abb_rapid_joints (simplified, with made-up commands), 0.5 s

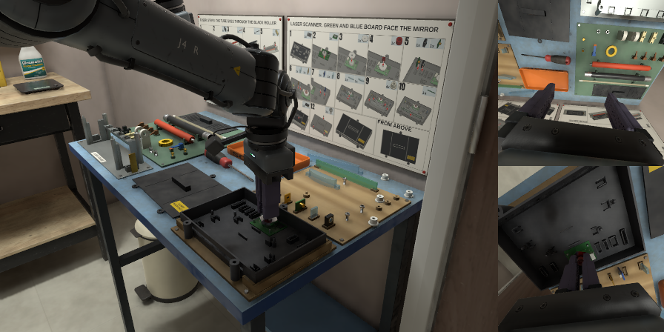R joints -27 13 -7 98 -22 -68 48, 230 -244 40, 0 0 -100, 27 96 0, 12. L joints -22 -1 -4 125 -34 -93 31, 323 170 235, 19 -2 -98, 12 99 0, 94. Torso joints 727. Base. Camera -147 -679 385, 56 72 -41, 78 -62 -3
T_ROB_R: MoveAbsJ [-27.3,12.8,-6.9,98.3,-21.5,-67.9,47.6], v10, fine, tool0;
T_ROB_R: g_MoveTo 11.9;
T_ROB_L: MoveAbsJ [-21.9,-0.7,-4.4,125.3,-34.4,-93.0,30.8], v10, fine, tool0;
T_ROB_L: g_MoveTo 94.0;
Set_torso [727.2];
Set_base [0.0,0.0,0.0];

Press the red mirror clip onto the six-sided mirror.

T_ROB_R: MoveAbsJ [-26.7,13.1,-7.6,96.8,-20.7,-66.9,47.4], v20, fine, tool0;
T_ROB_R: g_MoveTo 0.0;
T_ROB_L: MoveAbsJ [-21.9,-0.8,-4.4,125.3,-34.4,-93.1,30.8], v10, fine, tool0;
